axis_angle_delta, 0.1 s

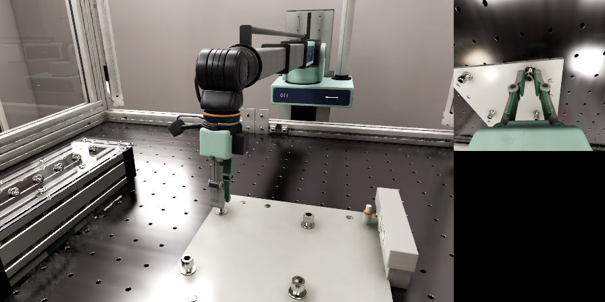R 1117 -44 44, 10 -2 -100, -99 10 -10, 17. Base. Camera 1622 137 356, -88 -29 -38, -30 95 -3

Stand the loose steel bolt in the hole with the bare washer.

position: 0.1 0.0 -0.1; rotation: 0.09 -0.03 -1.00 38.7; gripper: 1.3
base: 0.0 0.0 0.0
